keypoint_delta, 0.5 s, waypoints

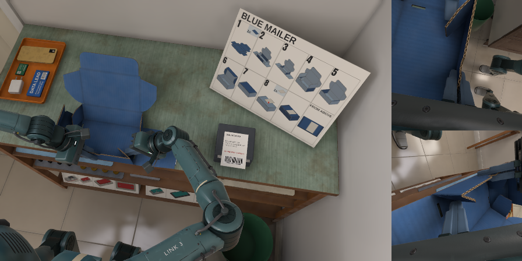R -206 951 341, -76 65 4, -64 -76 10, 0. L -319 951 326, 42 91 -4, -16 2 -99, 3. Base. Camera 984, 1 92 40, 100 -1 0

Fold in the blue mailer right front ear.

R490501494499498495499498495 L500501500502499504500499495 B500500500
